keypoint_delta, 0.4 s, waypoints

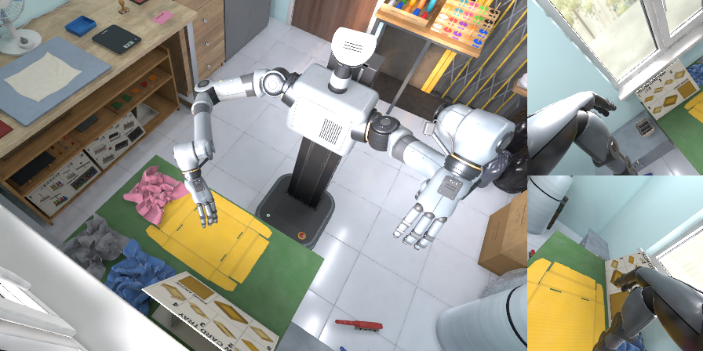R -128 1072 521, -4 97 -24, 54 -18 -82, 96, tips 17 -13 122, 29 106 123, 6 107 125, -18 107 121. L 380 628 309, 0 100 0, 53 0 85, 96, tips 17 13 122, 29 -106 123, 6 -107 125, -18 -107 121. Base. Camera 1274, 7 84 53, 100 -8 0

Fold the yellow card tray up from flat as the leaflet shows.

R424564544530485573483530546t500500500m500500500r500500500 L494503498501500500499500501
